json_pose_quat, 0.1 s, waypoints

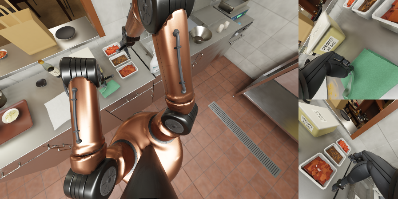R 559 -203 225, 0 0 -100, 100 0 0, 81, tips 13 -10 103, 18 89 104, 3 90 105, -11 90 102. L 555 36 29, -16 -4 -99, -97 -17 16, 0, tips 16 -41 101, 15 -50 104, 4 -34 103, -11 -39 102. Camera 27 -31 737, 30 -20 -93, -56 -83 0
{"right": {"position": [0.559, -0.203, 0.225], "rotation": [0.000, -0.707, -0.707, 0.000], "gripper": 0.081, "thumb": [0.013, -0.010, 0.103], "index": [0.018, 0.089, 0.104], "middle": [0.003, 0.090, 0.105], "ring": [-0.011, 0.090, 0.102]}, "left": {"position": [0.555, 0.036, 0.029], "rotation": [0.065, 0.762, -0.643, -0.049], "gripper": 0.000, "thumb": [0.016, -0.041, 0.101], "index": [0.015, -0.050, 0.104], "middle": [0.004, -0.034, 0.103], "ring": [-0.011, -0.039, 0.102]}}

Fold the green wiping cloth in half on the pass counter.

{"right": {"position": [0.560, -0.203, 0.225]}, "left": {"position": [0.555, 0.036, 0.030], "thumb": [0.013, -0.035, 0.102], "index": [0.017, -0.050, 0.104], "middle": [0.004, -0.045, 0.105], "ring": [-0.011, -0.049, 0.102]}}
